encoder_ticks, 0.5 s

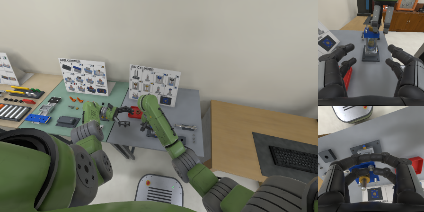R joints -42 8 34 73 117 152 84, 419 110 153, 0 0 -100, 26 97 0, 0, tips 18 -5 129, 18 5 129, -18 12 131, -18 -12 131. L joints 39 16 45 8 134 -165 41, 461 259 160, 0 -97 -26, -100 0 0, 72, tips 18 44 147, 18 -44 147, -18 -43 147, -18 44 146. Torso joints 812. Base. Camera 106 13 829, 58 8 -81, 14 -99 0
1567,2134,2439,2875,3377,3773,3004,0,18,-5,129,18,5,129,-18,12,131,-18,-12,131,2487,2234,2558,2142,3573,174,2515,72,18,44,147,18,-44,147,-18,-43,147,-18,44,146,812,0,0,2048

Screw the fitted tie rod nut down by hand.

1563,2213,2322,2921,3352,3800,3433,0,19,13,115,18,-23,105,-18,-20,105,-18,19,105,2486,2236,2555,2143,3573,175,2515,72,18,44,147,18,-44,147,-18,-44,147,-18,44,147,812,0,0,2048
